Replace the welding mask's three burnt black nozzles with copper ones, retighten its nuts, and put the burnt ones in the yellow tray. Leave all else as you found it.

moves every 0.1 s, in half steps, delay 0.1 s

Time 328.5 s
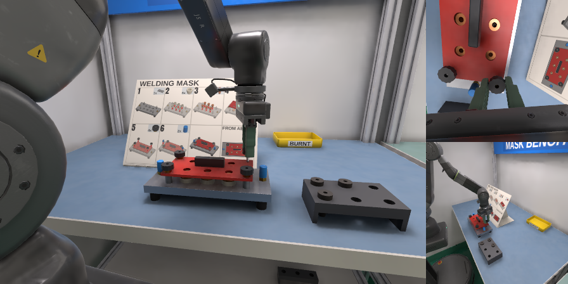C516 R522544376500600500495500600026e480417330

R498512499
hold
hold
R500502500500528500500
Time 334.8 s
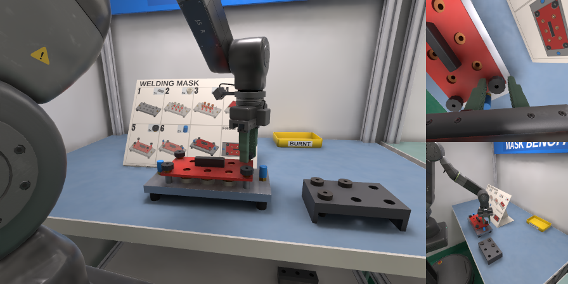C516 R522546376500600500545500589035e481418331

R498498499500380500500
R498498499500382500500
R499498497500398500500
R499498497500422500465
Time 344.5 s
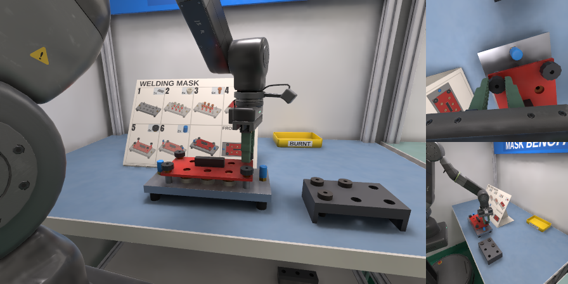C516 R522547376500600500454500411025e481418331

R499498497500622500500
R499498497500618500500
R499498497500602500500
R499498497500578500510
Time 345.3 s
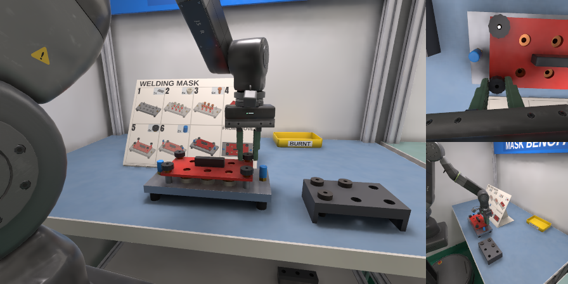C516 R522547376500600500400500506033e481418331

hold
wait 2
R498498499500470500500
R498498499500438500500
R498498499500408500500
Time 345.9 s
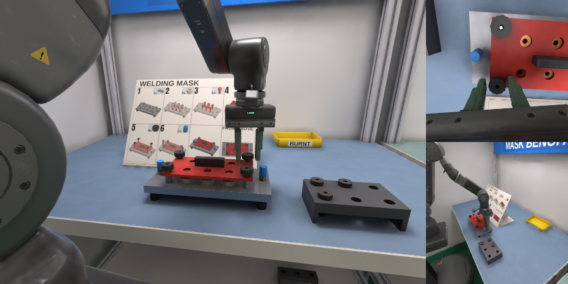C516 R522547376500600500400500503035e481418331

R499498497500390500500
R499498497500382500500
R499500497500380500500
R498500499500378500500
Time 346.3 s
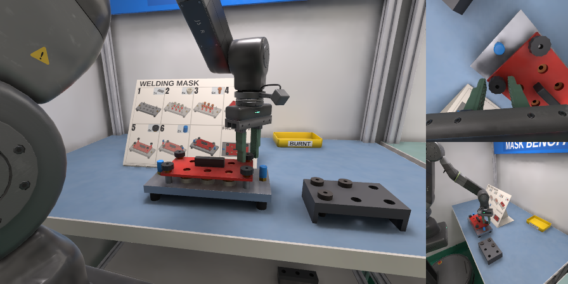C516 R522547376500600500422500438035e481418331

R498498499500378500500
R498498499500378500500
R499498497500380500500
R499498497500380500500
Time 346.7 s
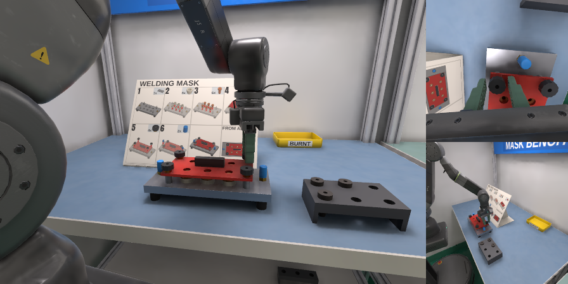C516 R522547376500600500500500400035e481418331

R498498499500378500500
R498500499500378500500
R498500499500380500500
R499498497500380500500
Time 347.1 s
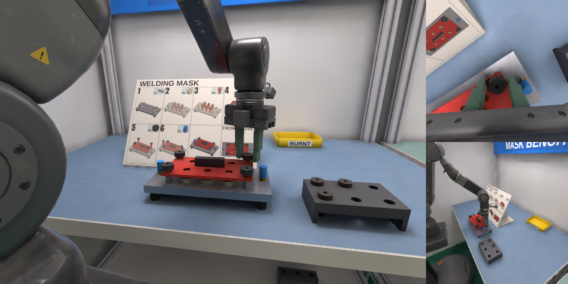C516 R522547376500600500584500446035e481418331

R499498497500378500500
R498498499500378500500
R498498499500380500500
R498498499501380498500
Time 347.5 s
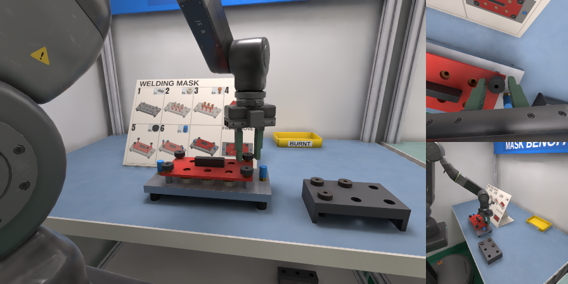C516 R522547376500600500598500521035e481418331

R499498497501378498500
R497498498500378500500
R498500499500380500500
R498500499500380500500
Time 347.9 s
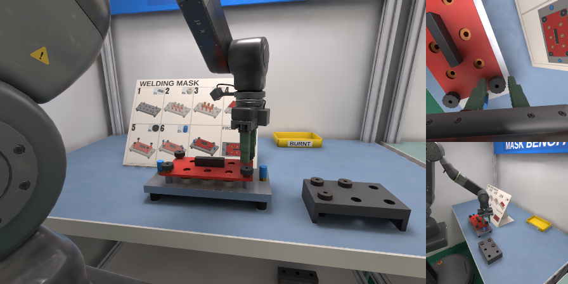C516 R522547376500600500535500594035e481418331

R499498497500382500500
R499498497500398500500
R499498497500422500465
R498498499500456500500
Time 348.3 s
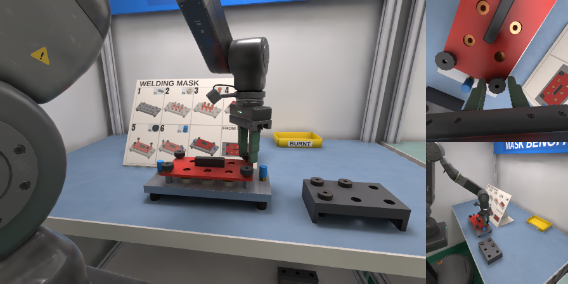C516 R522547376500600500454500589035e481418331

R498498499
hold
R499500497502500501500
hold
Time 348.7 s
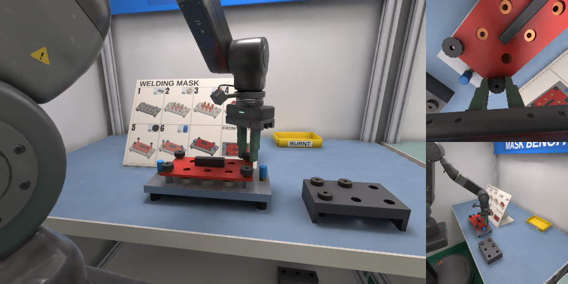C516 R522547376500600500437500578026e481418331

R499500497500500500500
hold
hold
R498500499500530500500
R498500499500564500500
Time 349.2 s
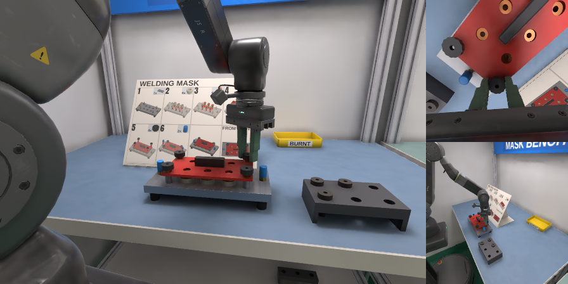C516 R522547376500600500439500579026e481418331

R498500499500592500500
R499500497500610500500
R499500497500618500500
R498500499500620500500
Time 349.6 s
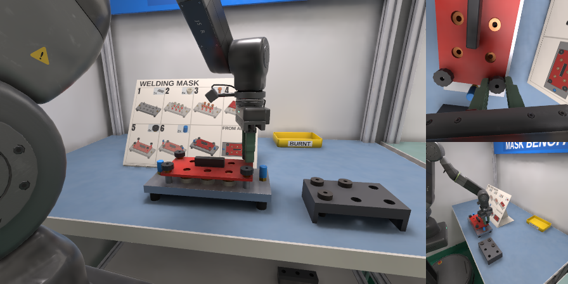C516 R522547376500600500505500600026e481418331

R498500499500622500500
R498500499500622500500
R498500499500620500500
R498500499500620500500
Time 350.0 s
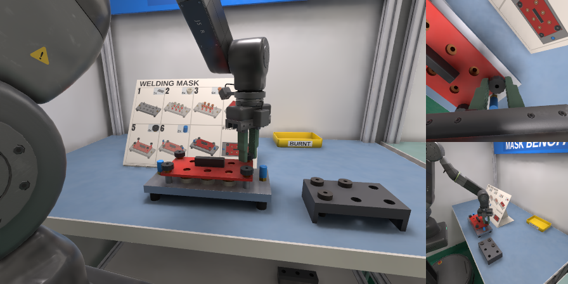C516 R522547376500600500581500559026e481418331

R498500499500622500500
R498500499500622500500
R498500499500622500500
R500500500500620500500
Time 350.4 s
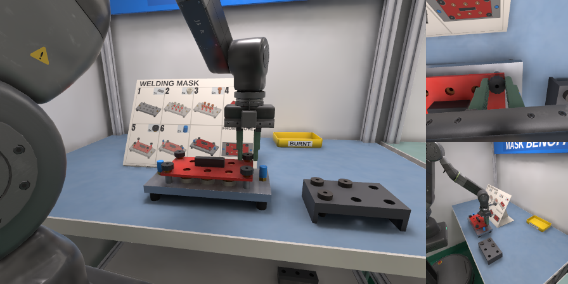C516 R522547376500600500599500485026e481418331

R500500500500620500500
R501500498500622500500
R501500498500622500500
R499500497500622500500
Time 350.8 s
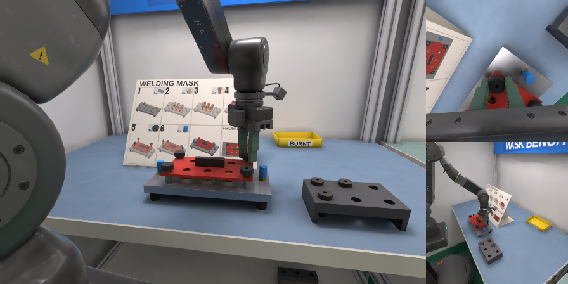C516 R522547376500600500540500408026e481418331

R499500497500620500500
R499500497500620500500
R499500497500622500500
R499500497500622500500
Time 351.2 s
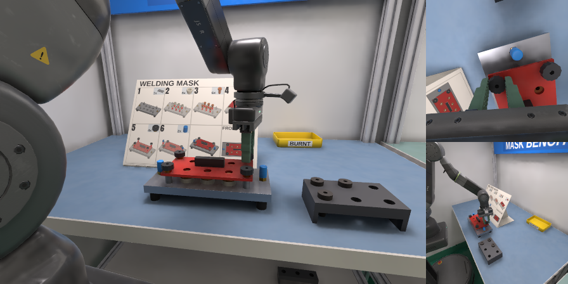C516 R522547376500600500454500411026e481418331

R499500497500622500500
R499500497500618500500
R499500497500602500500
R499500497500578500510
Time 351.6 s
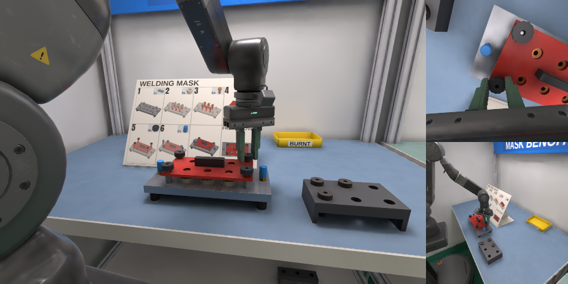C516 R522547376500600500405500469026e481418331

R499500497500544500509
R499500497500516500500
hold
hold
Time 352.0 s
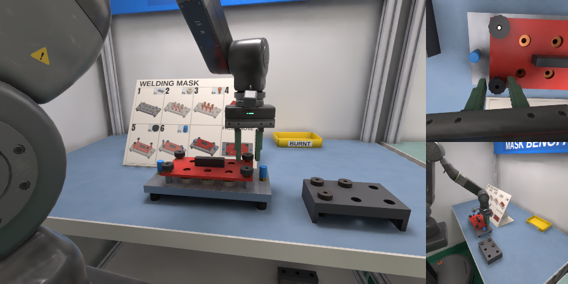C516 R522547376500600500400500506035e481418331

hold
R498498499500470500500
R498498499500436500500
R498498499500408500500
R498498499500390500500
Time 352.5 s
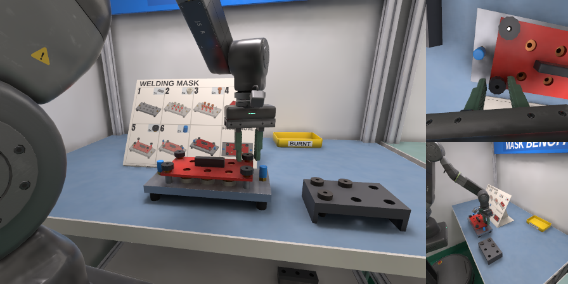C516 R522547376500600500401500483035e481418331

R498498499500382500500
R499498497500380500500
R499498497500378500500
R498498499500378500500
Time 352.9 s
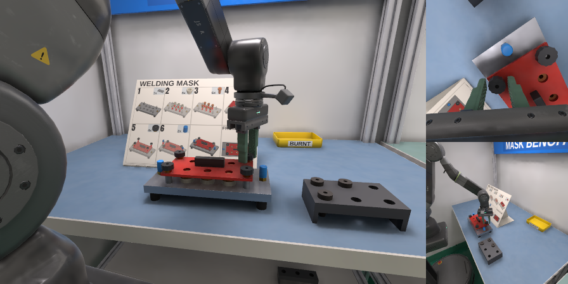C516 R522547376500600500447500416035e481418331

R498498499500378500500
R498498499500380500500
R499498497500380500500
R499500497499378502500
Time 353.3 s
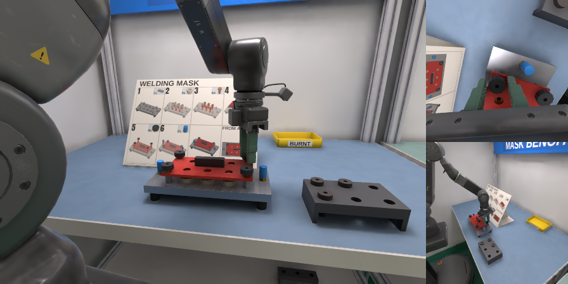C516 R522547376500600500533500405035e481418331

R500500500499378502500
R500498500500380500500
R498498499500380500500
R498498496500378500500
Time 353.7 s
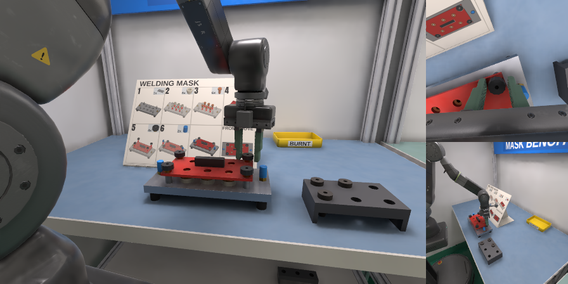C516 R522547376500600500594500466035e481418331

R498500499500378500500
R498498499500380500500
R498498499500380500500
R499498497500378500500
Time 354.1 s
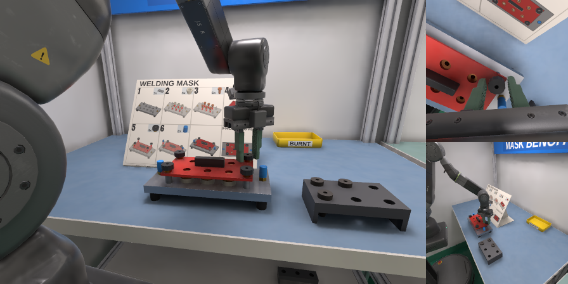C516 R522547376500600500585500552035e481418331

R499500497502378501500
R499500497502380501500
R498498499500380500500
R498498499501382498500
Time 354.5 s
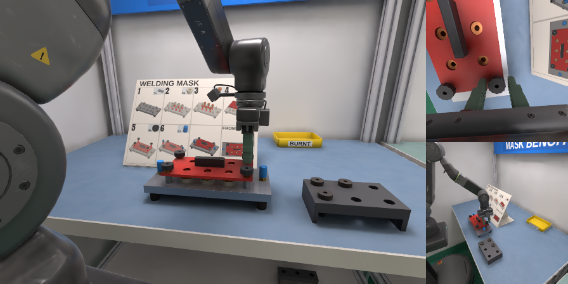C516 R522547376499600500524500597035e481418331

R498498499501398498500
R499498497500422500465
R498498499500456500500
R498500499500484500500
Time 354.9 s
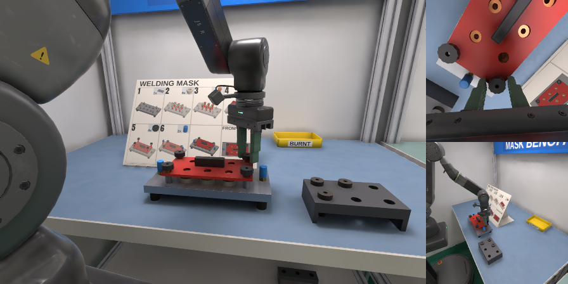C516 R522547376500600500443500582035e481418331

hold
hold
hold
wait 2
R498498499500528500500
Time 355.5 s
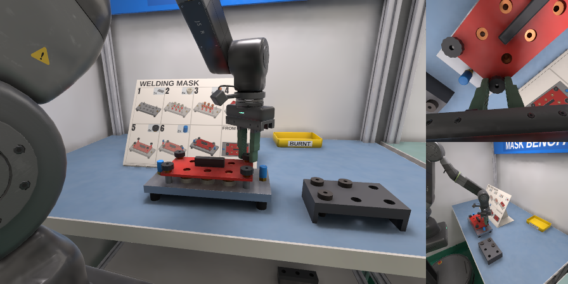C516 R522547376500600500437500578025e481418331

R498498499500558500500
R498498499500584500500
R498498499500602500500
R498498499500612500500
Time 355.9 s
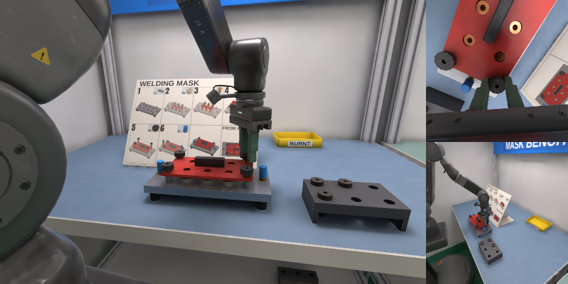C516 R522547376500600500470500595025e481418331

R498498499500612500500
R498498499500612500500
R498498499500612500500
R498498499501612498500
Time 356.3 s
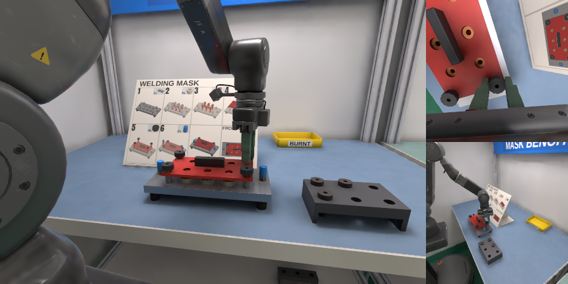C516 R522547376500600500549500587025e481418331

R498498499501612498500
R498498499500614500500
R498498499500614500500
R500498500500612500500
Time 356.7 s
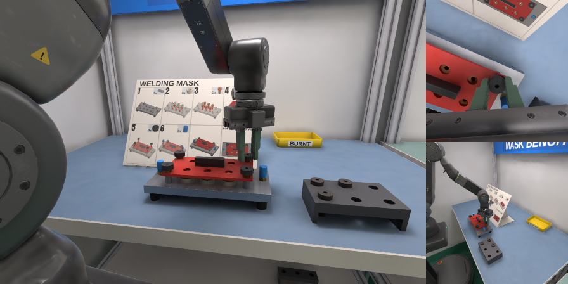C516 R522547376500600500597500522025e481418331

R500498500500612500500
R500498500500612500500
R500498500500612500500
R500498500500612500500
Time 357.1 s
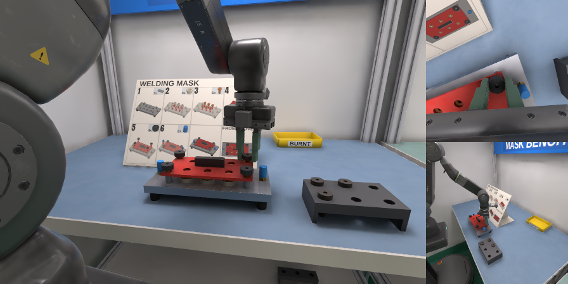C516 R522547376500600500582500443025e481418331

R500498500500612500500
R500498500500614500500
R500498500500614500500
R501498498500612500500
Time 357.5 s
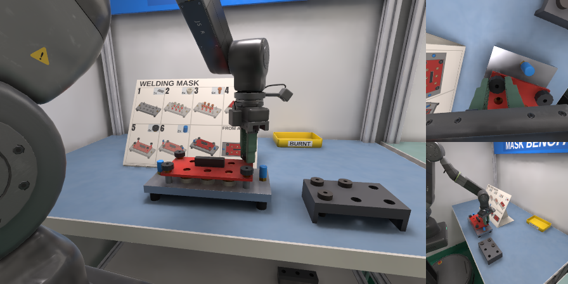C516 R522547376500600500514500401025e481418331

R501498498500608500500
R501498498498594499500
R499498497498574499500
R499498497500544500500
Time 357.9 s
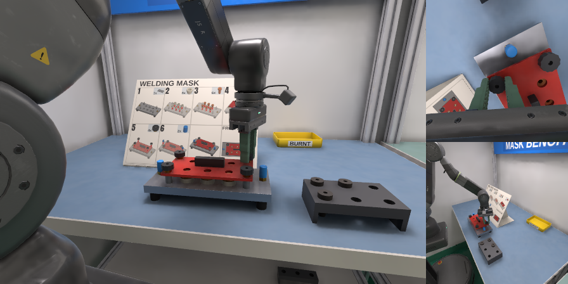C516 R522547376499600500447500415025e481418331

hold
hold
R498498499500504500510
hold
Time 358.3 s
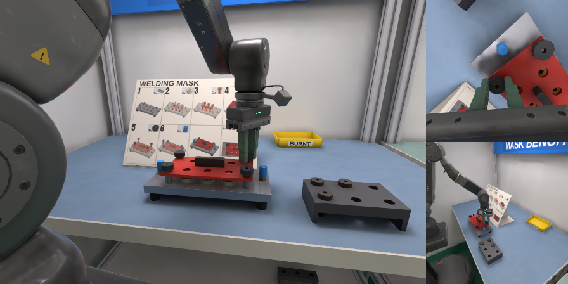C516 R522547376499600500428500431025e481418331

hold
hold
hold
hold
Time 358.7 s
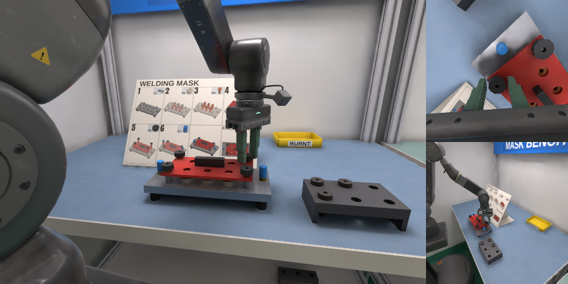C516 R522547376499600500427500432035e481418331

R502484497501478498500
R506470494501452498500
R515460488500424500500
R529462481500402500500
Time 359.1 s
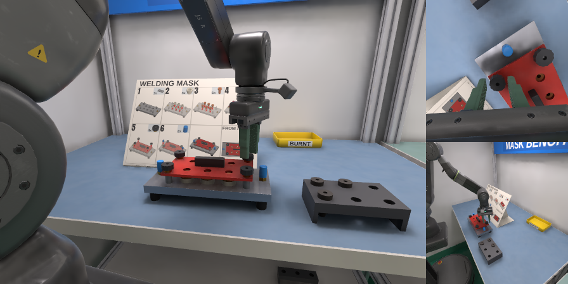C516 R523544376500600500439500421035e480417329

R547472471500392500500
R562486464500390500500
R569496459498388499500
R571500456498388499500
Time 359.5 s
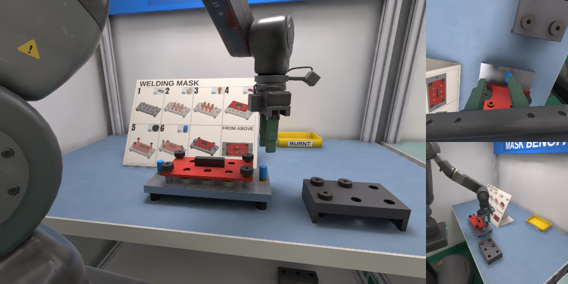C516 R534538369500600500520500402035e484415324

R571500456500388500500
R569504456500388500500
R566516460501396498500
R556528465501408498500
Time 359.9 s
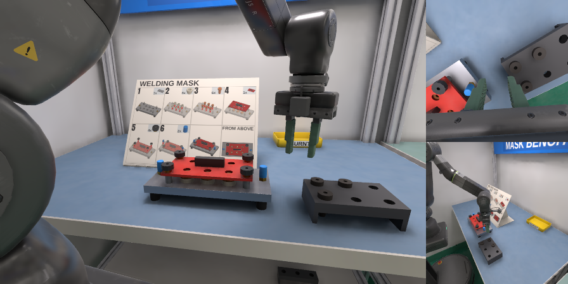C516 R549539360499600500585501448035e492417322

R536532478498440499500
R515528488498472499500
R502514497
hold
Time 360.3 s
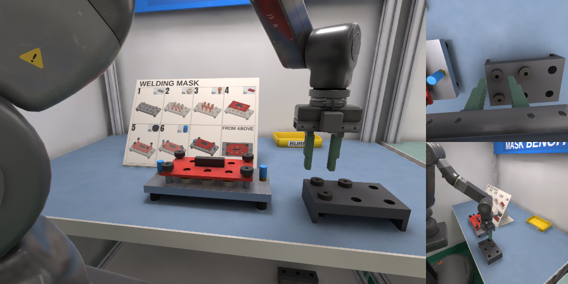C516 R556545356499600500598501482035e499421324

hold
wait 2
R496498500
hold
hold
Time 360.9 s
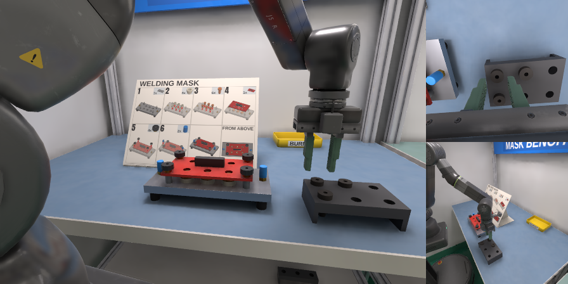C516 R556546356500600500598500482035e500421324

hold
R498514499
R498530499
R498536499
R498530499
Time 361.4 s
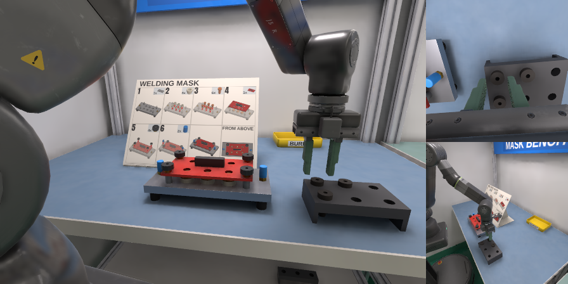C516 R556549356500600500598500482035e501423325

R498516499
hold
hold
R497498498500500500465
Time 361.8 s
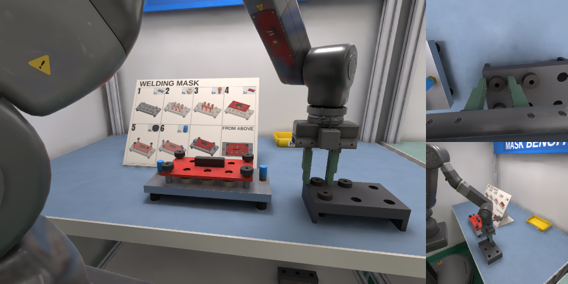C516 R556553356500600500598500482035e503425327

hold
hold
hold
hold
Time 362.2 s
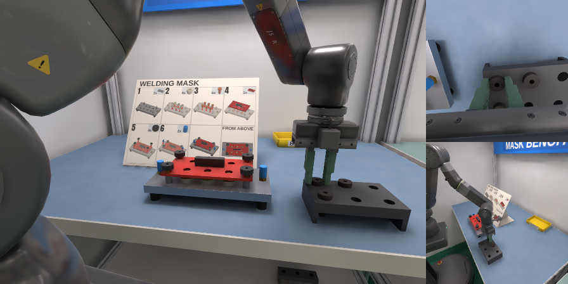C516 R556553356500600500598500482025e503425327

hold
R498482499
R498462499
R498436499
R500418504501498498500
R508418536508498498500
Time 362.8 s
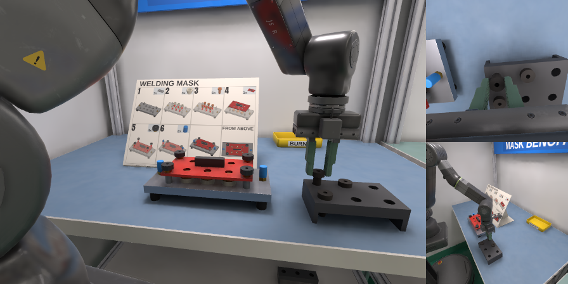C516 R556546356500600500598500482025e500421324

R517434573516498498500
R526464607520496499500
R532492628525496497500
R535506637528498497500
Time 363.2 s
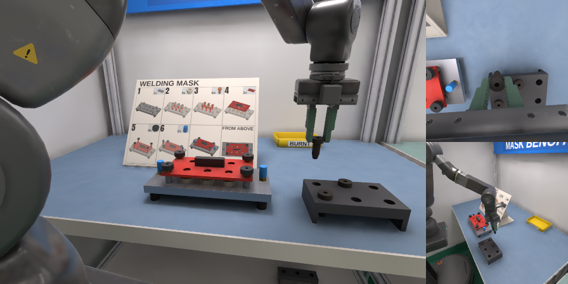C516 R560533370501600509599500484025e497420323

R535508637528498497500
R535506637528498497500
R535506637529498495500
R537504635529498495500
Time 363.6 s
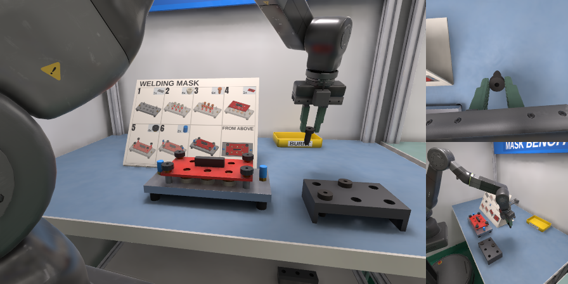C516 R567534396502597526599502486025e503429335

R537504635529498495500
R535504637529498495500
R534506636529498495500
R536506633529498495500
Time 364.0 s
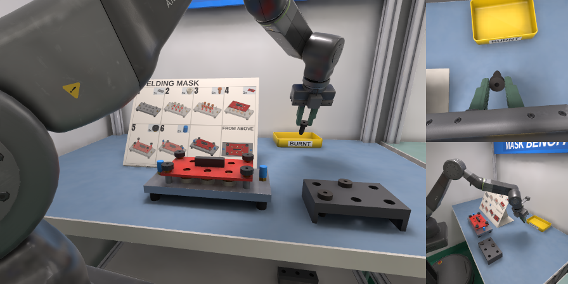C516 R576536429504588547599501488025e509443347

R535506627528498494500
R530514609525498495500
R521524585519498496500
R514526549514500497500
